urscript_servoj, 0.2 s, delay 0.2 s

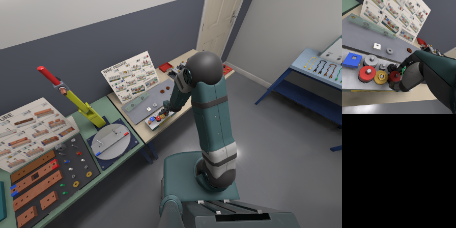R joints -22 33 129 -19 10, 498 197 81, -3 10 -99, 97 24 0, 26, tips 15 18 124, 15 75 125, 6 44 74. Torso joints 716. Base. Head -2 57. Camera 10 171 804, 54 -1 -84, -3 -100 0
servoj([-0.3799, 0.5799, 2.2451, -0.3320, 0.1701])
rq_move(186)
set_thumb([0.015, 0.018, 0.124])
set_index([0.015, 0.075, 0.125])
set_middle([0.006, 0.044, 0.074])
set_torso([0.716])
set_base([0.000, 0.000, 0.0000])
set_head([-0.0270, 0.9996])

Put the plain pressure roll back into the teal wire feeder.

servoj([-0.3821, 0.5070, 2.2354, -0.2492, 0.1648])
set_index([0.015, 0.074, 0.125])
set_middle([0.006, 0.044, 0.075])
set_base([0.000, 0.000, -0.0003])
